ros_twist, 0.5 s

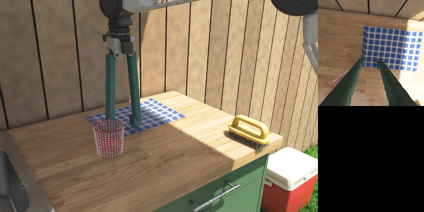R 881 315 36, 0 -1 -100, 0 -100 1, 66. Camera 39 787 491, 74 -55 -37, -59 -80 1

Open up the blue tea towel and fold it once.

twist: {linear: {x: 0.001, y: 0.001, z: -0.005}, angular: {x: 0.00, y: 0.00, z: 0.00}}
gripper: {position: 0.045}
